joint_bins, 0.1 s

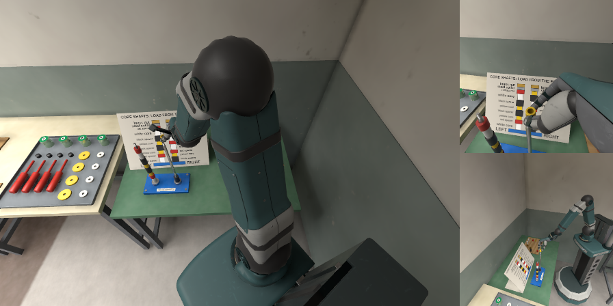R joints 2 15 134 -21 54, 580 20 1070, 43 48 -76, 74 -67 0, 5, tips 15 32 125, 15 60 126, 6 44 66. Torso joints 700. Base. Head -36 52. Camera 1 129 1645, 50 -36 -78, -58 -81 0

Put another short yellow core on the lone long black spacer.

127 128 128 128 128 0 128 128 128 128 128 128 128 128 128 128 128 128 128 128 128
